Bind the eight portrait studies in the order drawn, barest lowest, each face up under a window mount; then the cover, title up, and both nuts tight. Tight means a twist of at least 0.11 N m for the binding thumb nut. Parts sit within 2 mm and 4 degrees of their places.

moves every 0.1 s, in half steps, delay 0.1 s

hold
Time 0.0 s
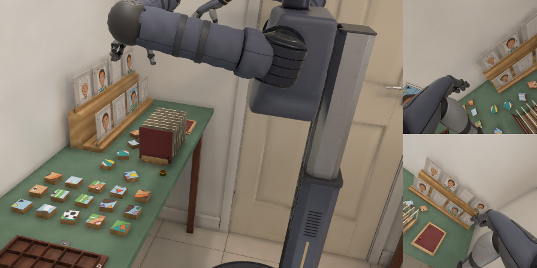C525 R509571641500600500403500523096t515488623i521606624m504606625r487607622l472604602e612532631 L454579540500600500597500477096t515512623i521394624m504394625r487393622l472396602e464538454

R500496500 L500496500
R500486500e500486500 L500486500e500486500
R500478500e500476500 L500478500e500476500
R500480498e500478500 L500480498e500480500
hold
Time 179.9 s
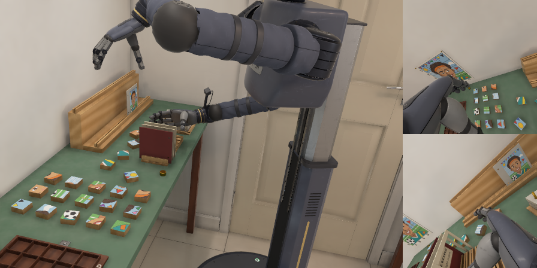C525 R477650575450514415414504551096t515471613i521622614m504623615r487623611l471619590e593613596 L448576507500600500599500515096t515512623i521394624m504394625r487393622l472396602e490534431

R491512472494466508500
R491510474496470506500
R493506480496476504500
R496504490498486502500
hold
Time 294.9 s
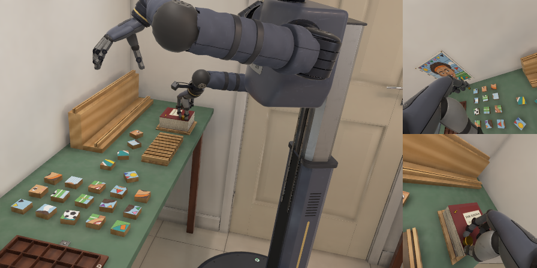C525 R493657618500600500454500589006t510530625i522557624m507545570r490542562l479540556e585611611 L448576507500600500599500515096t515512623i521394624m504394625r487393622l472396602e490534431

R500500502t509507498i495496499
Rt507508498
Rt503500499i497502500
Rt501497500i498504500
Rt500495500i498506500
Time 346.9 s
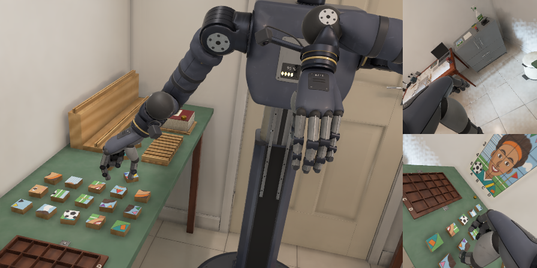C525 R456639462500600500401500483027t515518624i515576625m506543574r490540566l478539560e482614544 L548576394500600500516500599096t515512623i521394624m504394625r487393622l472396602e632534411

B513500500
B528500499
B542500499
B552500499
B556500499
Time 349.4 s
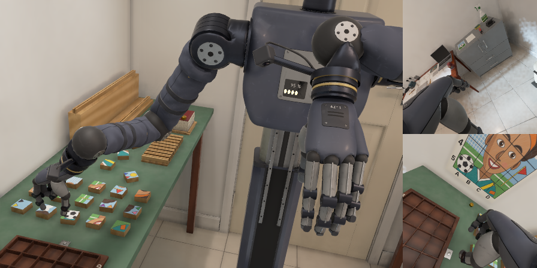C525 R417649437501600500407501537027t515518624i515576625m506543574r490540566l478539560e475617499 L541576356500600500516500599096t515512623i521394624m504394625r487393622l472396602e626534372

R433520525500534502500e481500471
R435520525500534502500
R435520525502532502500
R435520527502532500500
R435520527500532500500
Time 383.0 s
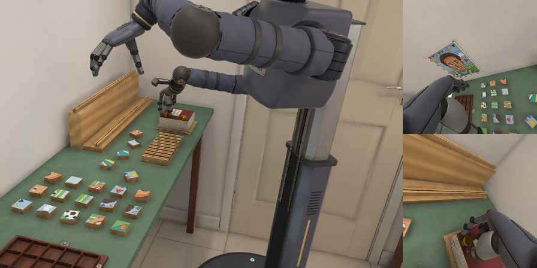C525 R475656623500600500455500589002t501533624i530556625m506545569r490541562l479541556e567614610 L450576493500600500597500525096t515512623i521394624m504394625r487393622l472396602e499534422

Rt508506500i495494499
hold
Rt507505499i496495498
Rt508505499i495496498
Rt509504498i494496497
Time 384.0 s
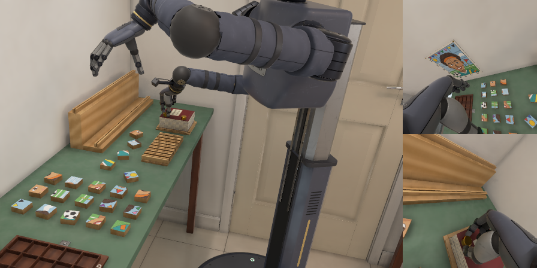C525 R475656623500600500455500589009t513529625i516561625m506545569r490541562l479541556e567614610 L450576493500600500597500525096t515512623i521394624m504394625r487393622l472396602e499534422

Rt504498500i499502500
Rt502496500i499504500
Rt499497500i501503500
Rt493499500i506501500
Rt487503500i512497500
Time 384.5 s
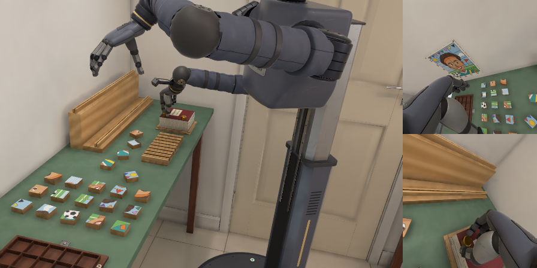C525 R475656623500600500455500589014t514525625i518565625m506545569r490541562l479541556e567614610 L450576493500600500597500525096t515512623i521394624m504394625r487393622l472396602e499534422

Rt486506500i513494500
Rt490508499i508493499
Rt498508499i501493499
Rt505509499i496492498
Rt507508499i495492498
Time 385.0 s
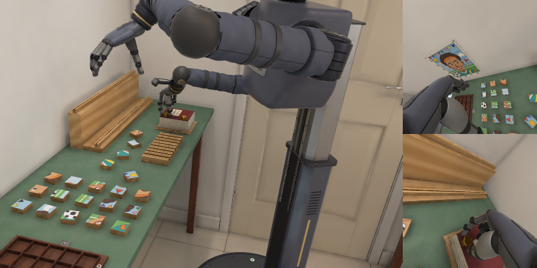C525 R475656623500600500455500589001t502534624i528556625m506545569r490541562l479541556e567614610 L450576493500600500597500525096t515512623i521394624m504394625r487393622l472396602e499534422

Rt508505500i496495499
hold
Rt508504500i495496498
Rt509504499
Rt510504498i494496497
Rt510505498i494495497
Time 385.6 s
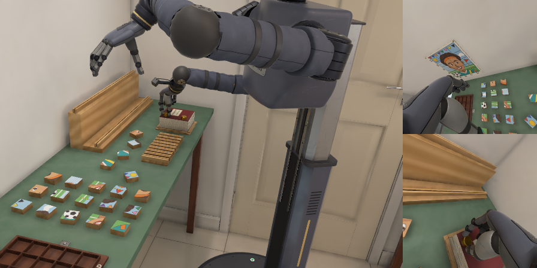C525 R474656623500600500455500589005t506532625i524558625m506545569r490541562l479541556e567614610 L450576493500600500597500525096t515512623i521394624m504394625r487393622l472396602e499534422

Rt510507498i494495498
Rt509508498
Rt508509498
Rt504500500i498501500
Rt503496500i499504500
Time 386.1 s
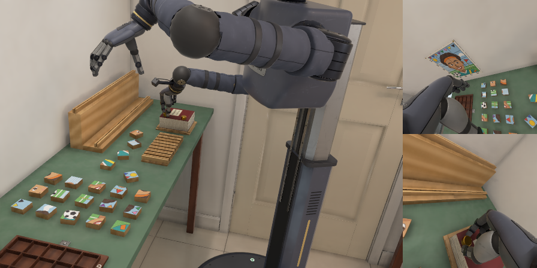C525 R475656623500600500455500589009t515529625i516561626m506545569r490541562l479541556e567614610 L450576493500600500597500525096t515512623i521394624m504394625r487393622l472396602e499534422

Rt501496500
Rt496498499i504502499
Rt489501500i509499500
Rt485505500i513495500
Rt487507500i511494500
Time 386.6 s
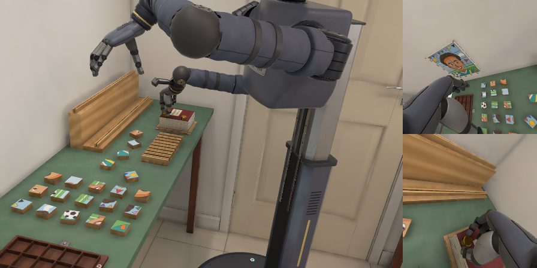C525 R475656623500600500455500589014t509526625i522564625m506545569r490541562l479541556e567614610 L450576493500600500597500525096t515512623i521394624m504394625r487393622l472396602e499534422

Rt496508499i505493499
Rt503509499i498492498
Rt507509499i494491498
Rt507506500i495494499
Rt507505500
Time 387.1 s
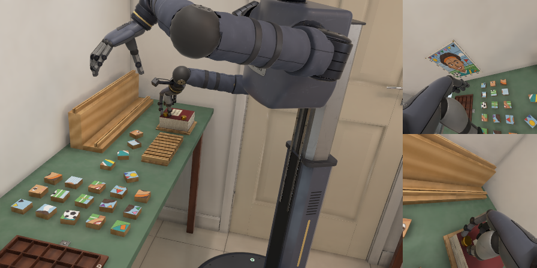C525 R475656623500600500455500589001t502534624i527556625m506545569r490541562l479541556e567614610 L450576493500600500597500525096t515512623i521394624m504394625r487393622l472396602e499534422

Rt508505499i497495498
Rt509504499i496496498
Rt510504499i494496498
Rt511505499i494496498
Rt511506498i494495497
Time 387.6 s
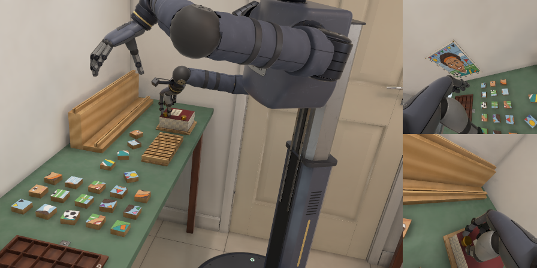C525 R475656623500600500455500589006t506531624i523559626m506545569r490541562l479541556e567614610 L450576493500600500597500525096t515512623i521394624m504394625r487393622l472396602e499534422

Rt510507498i495494497
Rt509508498
Rt505500500i498500500
Rt503498500i499503500
Rt502496500i499504500
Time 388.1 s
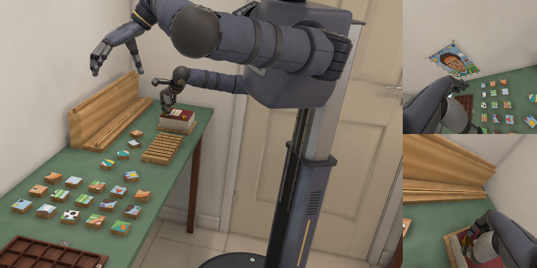C525 R475656623500600500455500589010t515528625i516562625m507545569r490541562l479541556e567614610 L450576493500600500597500525096t515512623i521394624m504394625r487393622l472396602e499534422

Rt498497500i502503500
Rt492499500i508501500
Rt486504500i512497500
Rt486507500i512493500
Rt492508499i507493499
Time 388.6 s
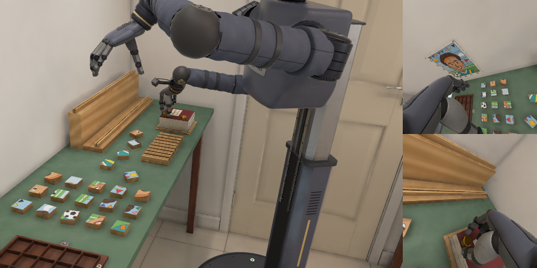C525 R475656623500600500455500589012t506527625i525563625m506545569r490541562l479541556e567614610 L450576493500600500597500525096t515512623i521394624m504394625r487393622l472396602e499534422

Rt500508499i500492499
Rt506509499i496492498
Rt507508499i495492498
Rt507505500i496495499
Rt508504500
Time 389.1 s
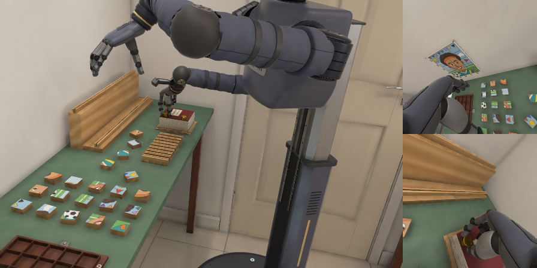C525 R475656623500600500455500589000t502535624i527555625m506545569r490541562l479541556e567614610 L450576493500600500597500525096t515512623i521394624m504394625r487393622l472396602e499534422

Rt509504499i496496498
R500502500t510504499i495496498
Rt510505498i494496497
Rt510506498i494495497
Rt510507498i494494497
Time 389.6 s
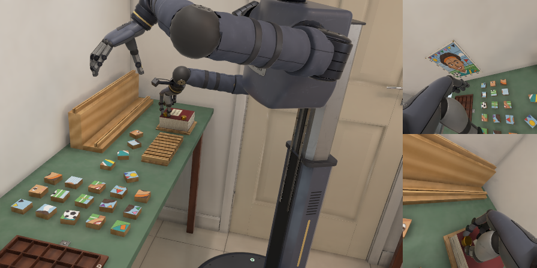C525 R475657623500600500455499589007t508530624i522559625m506545569r490541562l479541556e567615610 L450576493500600500597500525096t515512623i521394624m504394625r487393622l472396602e499534422

Rt509508498i496493498
hold
Rt504499500i499501500
Rt502496500i499504500
Rt500496500i500504500
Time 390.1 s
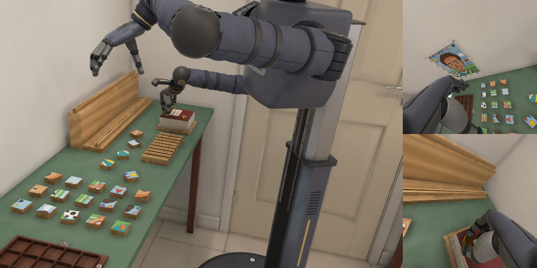C525 R475657623500600500455500589011t516528625i516562625m507545569r490541562l479541556e567614610 L450576493500600500597500525096t515512623i521394624m504394625r487393622l472396602e499534422

Rt494498500i505502500
Rt489502500i511498500
Rt486506500i513494500
Rt490508499i510493499
Rt497508499i503493499
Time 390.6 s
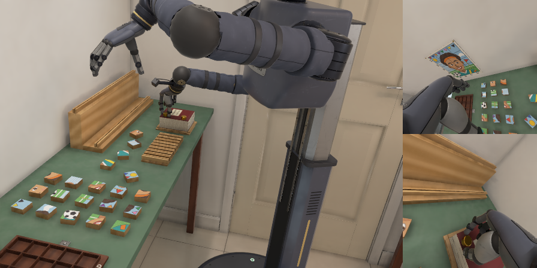C525 R475657623500600500455500589009t503529625i528561626m506545569r490541562l479541556e567615610 L450576493500600500597500525096t515512623i521394624m504394625r487393622l472396602e499534422

Rt503508499i497492498
Rt506508499i494491498
Rt507506500i495494499
Rt507505500i496495499
Rt508505500i496496498
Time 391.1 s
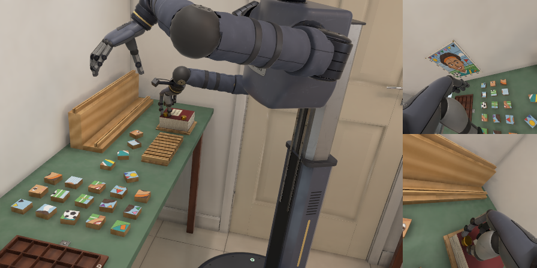C525 R475657623500600500455500589002t503534624i527556625m506545569r490541562l479541556e567615610 L450576493500600500597500525096t515512623i521394624m504394625r487393622l472396602e499534422

Rt509504499i496496497
Rt510504498i495496497
Rt511505498i494495497
Rt511506498i494494498
Rt510507498i495493498
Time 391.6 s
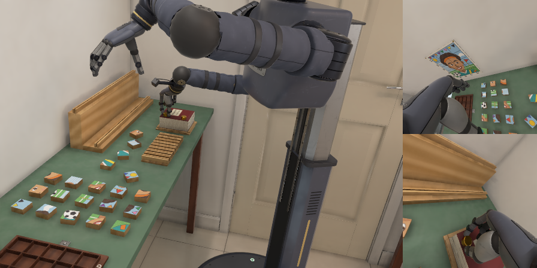C525 R475657623500600500455500589008t509530624i520560625m506545569r490541562l479541556e567615610 L450576493500600500597500525096t515512623i521394624m504394625r487393622l472396602e499534422

hold
Rt504500500i498500500
Rt502497500i499503500
Rt501496500i499504500
Rt497497500i503503500
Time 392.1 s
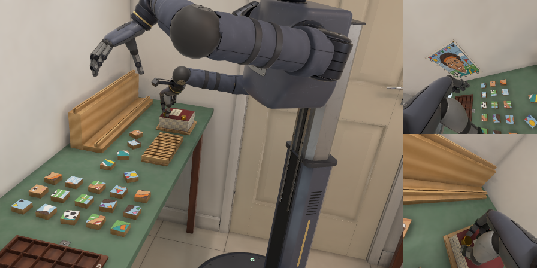C525 R475657623500600500455500589012t516527624i515563626m507545569r490541562l479541556e567615610 L450576493500600500597500525096t515512623i521394624m504394625r487393622l472396602e499534422

Rt491500500i509500500
Rt486505500i513496500
Rt487507500i512493500
Rt494508500i506493499
Rt501508499i499492498
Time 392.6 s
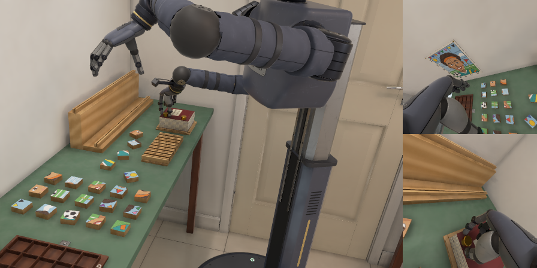C525 R475657623500600500455500589007t501530625i530560626m506545569r490541562l479541556e567615610 L450576493500600500597500525096t515512623i521394624m504394625r487393622l472396602e499534422

Rt506509499i495491498
Rt508506500i495494499
hold
Rt508505500i496495498
Rt508505499i495496498
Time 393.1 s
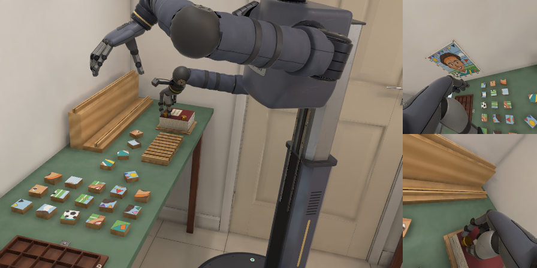C525 R475657623500600500455500589002t504534625i527556626m506545569r490541562l479541556e567615610 L450576493500600500597500525096t515512623i521394624m504394625r487393622l472396602e499534422

Rt509504498i494496497
Rt510505498i494496497
Rt511506498i495495497
Rt510507498i495494498
Rt509508498
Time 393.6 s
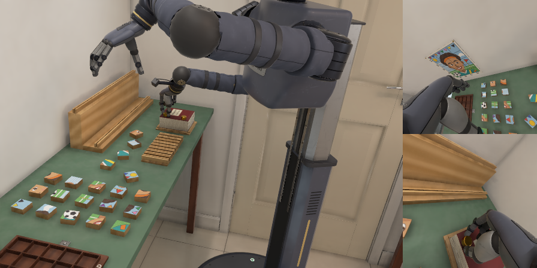C525 R475657623500600500455500589008t510529625i519560625m506545569r490541562l479541556e567615610 L450576493500600500597500525096t515512623i521394624m504394625r487393622l472396602e499534422

Rt505501500i497500500
Rt503498500i499502500
Rt502496500i499504500
Rt499497499i501503499
Rt493499500i506501500
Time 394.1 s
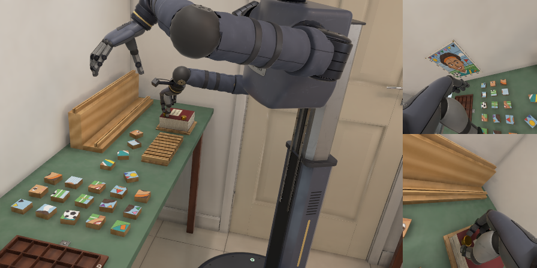C525 R475657623500600500455500589013t516526625i515564625m507545569r490541562l479541556e567615610 L450576493500600500597500525096t515512623i521394624m504394625r487393622l472396602e499534422

Rt487503500i511497500
Rt486506500i513494500
Rt491508500i509493500
Rt499508500i502493499
Rt505509499i496492498
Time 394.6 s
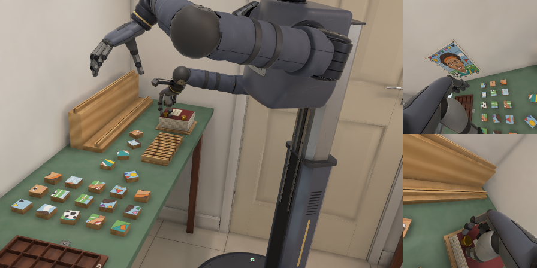C525 R475657623500600500455500589005t501532625i530559625m506545569r490541562l479541556e567615610 L450576493500600500597500525096t515512623i521394624m504394625r487393622l472396602e499534422

Rt507508499i494491498
Rt507505500i496494499
Rt507505499i496495498
Rt508504499
Rt509504499i495496498
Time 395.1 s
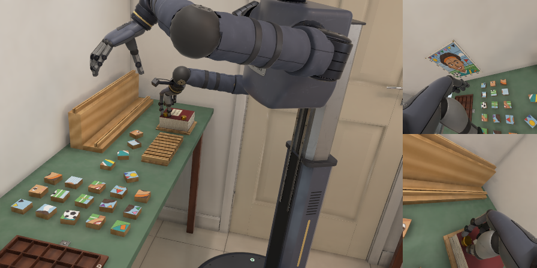C525 R475657623500600500455500589002t503533625i526556625m506545569r490541562l479541556e567615610 L450576493500600500597500525096t515512623i521394624m504394625r487393622l472396602e499534422

Rt510505499i494496498
Rt511505498i494496497
Rt511507498i495494497
Rt510508498i496493498
hold
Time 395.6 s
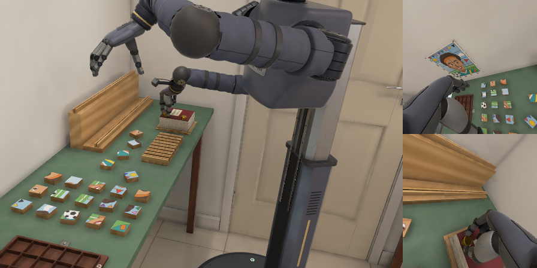C525 R475657623500600500455500589009t512529625i518561625m506545569r490541562l479541556e567615610 L450576493500600500597500525096t515512623i521394624m504394625r487393622l472396602e499534422

Rt504499500i498501500
Rt502496499i499504499
hold
Rt496498500i504502500
Rt489501500i509499500
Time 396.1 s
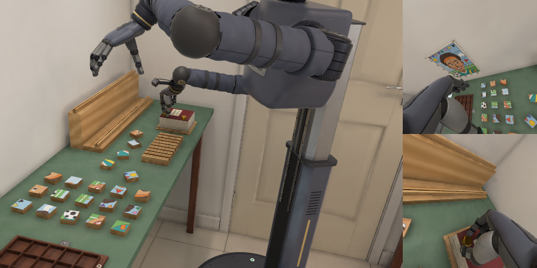C525 R475657623500600500455500589014t516526624i515564625m507545569r490541562l479541556e567615610 L450576493500600500597500525096t515512623i521394624m504394625r487393622l472396602e499534422

Rt485505500i513495500
Rt487507500i511493500
Rt496508500i505493500
Rt503509500i498492499
Rt507509499i494491498
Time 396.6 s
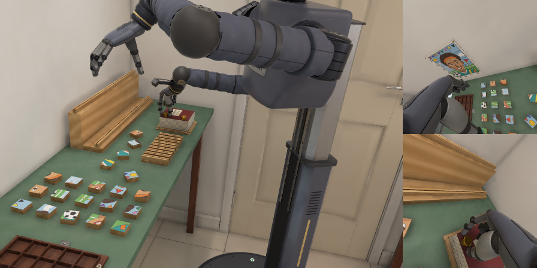C525 R475657623500600500455500589003t501533624i530557625m506545569r490541562l479541556e567615610 L450576493500600500597500525096t515512623i521394624m504394625r487393622l472396602e499534422

Rt508505500
Ri496495498
Rt508504500i496495498
Rt509504499i496496498
Rt510505498i495496497
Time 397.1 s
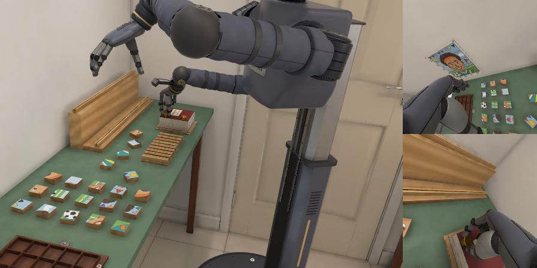C525 R475657623500600500455500589003t504533625i525557626m506545569r490541562l479541556e567615610 L450576493500600500597500525096t515512623i521394624m504394625r487393622l472396602e499534422

Rt510505498i494495497
Rt510506498i494495497
Rt510507498i495493498
Ri497493498
Rt505501500i498500500
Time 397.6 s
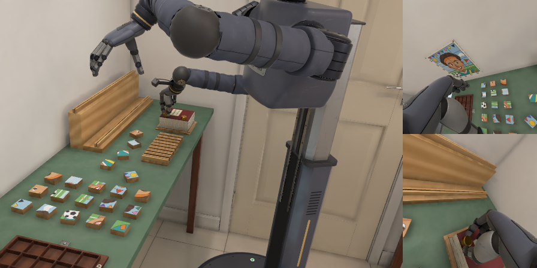C525 R475657623500600500455500589009t513529625i517561625m506545569r490541562l479541556e567615610 L450576493500600500597500525096t515512623i521394624m504394625r487393622l472396602e499534422

Rt503498500i499503500
Rt502496500i499504500
Rt498497499i502503499
Rt492499500i508500500
Rt486504500i512497500
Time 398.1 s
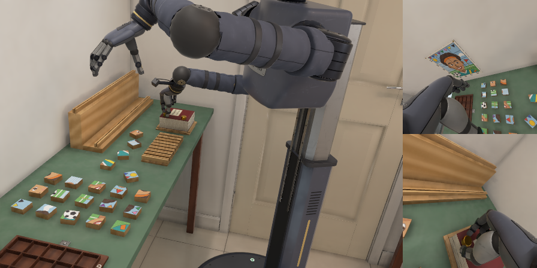C525 R475657623500600500455500589015t515525624i517565625m507545569r490541562l479541556e567615610 L450576493500600500597500525096t515512623i521394624m504394625r487393622l472396602e499534422

Rt486507500i512493500
Rt492508500i507493500
Rt500508500i500492499
Rt506509499i496492498
Rt507508499i495492498
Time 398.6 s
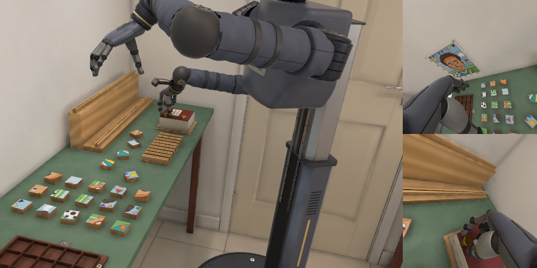C525 R475657623500600500455500589002t501534625i529556625m506545569r490541562l479541556e567615610 L450576493500600500597500525096t515512623i521394624m504394625r487393622l472396602e499534422

Rt507505499i496495498
Rt508504499i496495498
Rt508504499i495496498
Rt509504499i495496498
Rt510505499i494496498
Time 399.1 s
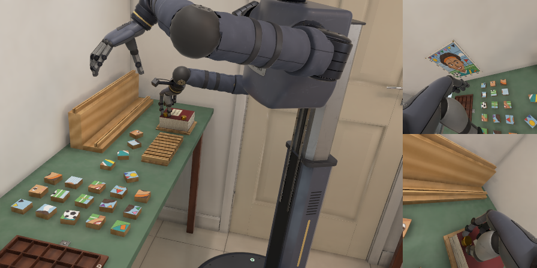C525 R475657623500600500455500589005t505532624i524558625m506545569r490541562l479541556e567615610 L450576493500600500597500525096t515512623i521394624m504394625r487393622l472396602e499534422

Rt511506498i495495497
Rt511507498i495494497
Ri496493498
Rt508508498
Rt504499500i499501500
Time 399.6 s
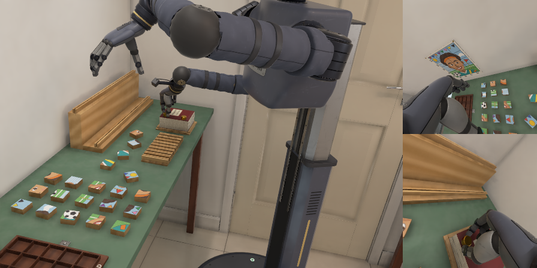C525 R475657623500600500455500589009t515529625i516561626m506545569r490541562l479541556e567615610 L450576493500600500597500525096t515512623i521394624m504394625r487393622l472396602e499534422

Rt502496500i499504500
Rt500496500
Rt494498500i505502500
Rt488502500i511498500
Rt486506500i514494500
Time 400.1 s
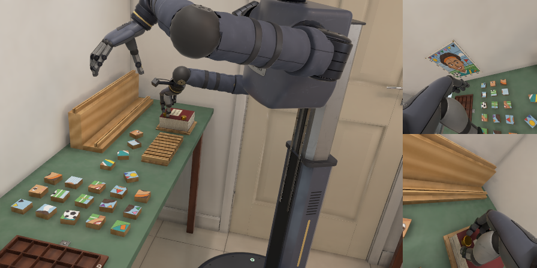C525 R475657623500600500455500589014t510526625i521564626m506545569r490541562l479541556e567615610 L450576493500600500597500525096t515512623i521394624m504394625r487393622l472396602e499534422

Rt490508499i510493499
Rt497508500i503493499
Rt503508499i497492498
Rt506508499i494492498
Rt507505500
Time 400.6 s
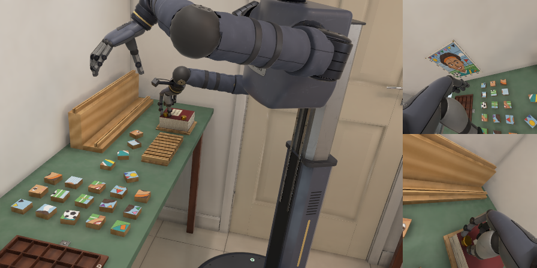C525 R475657623500600500455500589001t502534624i528555625m506545569r490541562l479541556e567615610 L450576493500600500597500525096t515512623i521394624m504394625r487393622l472396602e499534422

Rt507505500i496495499
Rt508504499i496495498
Rt509504499i496496498
Rt510505498i495496497
Rt510505498i494496497
Rt510506498i494495497
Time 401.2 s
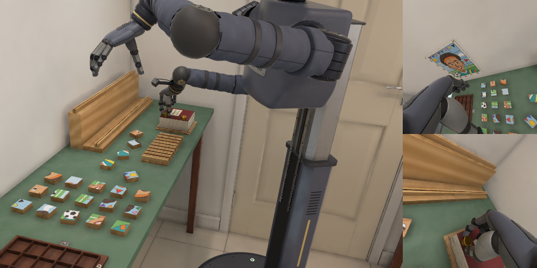C525 R474657623500600500455500589006t507531624i523559625m506545569r490541562l479541556e567615610 L450576493500600500597500525096t515512623i521394624m504394625r487393622l472396602e499534422

Rt509508498i495494498
Rt508508498
Rt504500500i498500500
Rt503497500i499503500
Rt501496500i499504500
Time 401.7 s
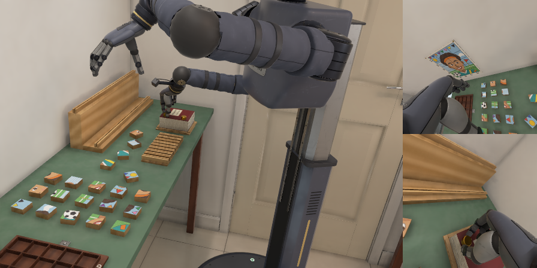C525 R475657623500600500455500589010t515528625i516562625m506545569r490541562l479541556e567615610 L450576493500600500597500525096t515512623i521394624m504394625r487393622l472396602e499534422

Rt497497500i503503500
Rt491500500i509500500
Rt486505500i513496500
Rt487507500i512493500
Rt494508499i506493499
